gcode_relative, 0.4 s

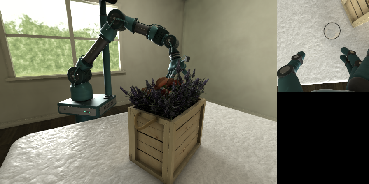R 79 701 200, 25 27 -93, 60 -80 -7, 92, tips 0 -56 145, 35 103 129, 12 54 147, -12 54 147, -35 103 129. Camera 877 665 361, -93 -25 -25, -26 97 -1

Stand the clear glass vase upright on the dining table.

G91 G1 X31.7 Y-0.6 Z-34.9 A0.9 B-6.3 C-9.6 S92.6
